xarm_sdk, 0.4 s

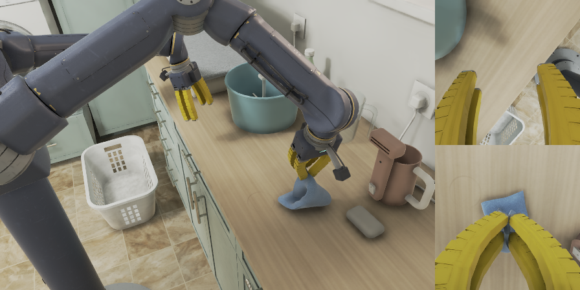R 641 -403 114, 7 29 -95, 98 -22 0, 0. L 567 18 100, 16 -23 -96, -85 -53 -1, 78. Camera 161 -880 740, 36 69 -63, 86 -51 -7
right.set_servo_cartesian([640.7, -402.6, 114.3, 179.9, -17.3, 77.5])
right.set_gripper_position(0)
left.set_servo_cartesian([566.8, 17.9, 99.8, -179.2, -16.0, -58.4])
left.set_gripper_position(605)

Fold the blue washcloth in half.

right.set_servo_cartesian([642.7, -409.4, 115.2, 184.1, -16.3, 66.3])
left.set_servo_cartesian([566.7, 17.9, 99.8, -179.2, -16.0, -58.5])
left.set_gripper_position(601)
